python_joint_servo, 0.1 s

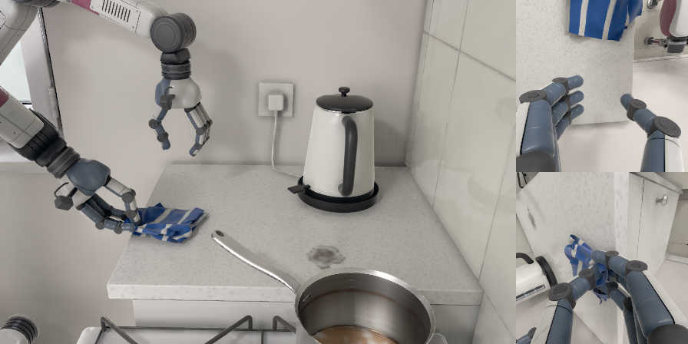R joints 146 7 58 120 69 64 119, 580 4 941, 67 0 -74, -74 0 -67, 0, tips 0 -8 146, 23 -4 145, 0 10 149, -23 -5 145. L joints 160 4 16 77 -13 -68 5, 655 178 1032, 0 -1 -100, -98 18 0, 50, tips 0 35 145, 23 -33 146, 0 -33 147, -23 -33 146. Torso joints 120. Camera 843 -807 1416, -2 91 -41, 100 2 0
right.servo_j([2.549, 0.116, 1.005, 2.094, 1.198, 1.116, 2.085])
right.gripper.move(0.000)
right.move_thumb(0.000, -0.008, 0.146)
right.move_index(0.023, -0.004, 0.145)
right.move_middle(0.000, 0.010, 0.149)
right.move_ring(-0.023, -0.005, 0.145)
left.servo_j([2.798, 0.069, 0.283, 1.336, -0.234, -1.192, 0.095])
left.gripper.move(0.050)
left.move_thumb(0.000, 0.035, 0.145)
left.move_index(0.023, -0.033, 0.146)
left.move_middle(0.000, -0.033, 0.147)
left.move_ring(-0.023, -0.033, 0.146)
torso.move(0.120)

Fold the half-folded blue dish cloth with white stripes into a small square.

right.servo_j([2.553, 0.117, 1.009, 2.088, 1.213, 1.115, 2.075])
right.move_thumb(0.000, 0.004, 0.140)
right.move_middle(0.000, -0.001, 0.145)
left.move_ring(-0.023, -0.033, 0.147)
